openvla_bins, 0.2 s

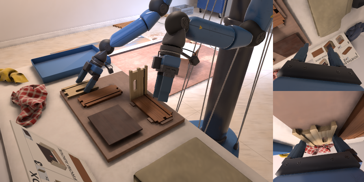R -266 -27 1076, -54 83 11, 57 46 -68, 89. L 74 15 675, -22 97 9, 11 12 -99, 66. Base. Camera 617, -1 -83 -56

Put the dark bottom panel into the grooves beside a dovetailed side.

128 128 128 128 128 128 215 123 126 140 110 142 142 179 128 128 128
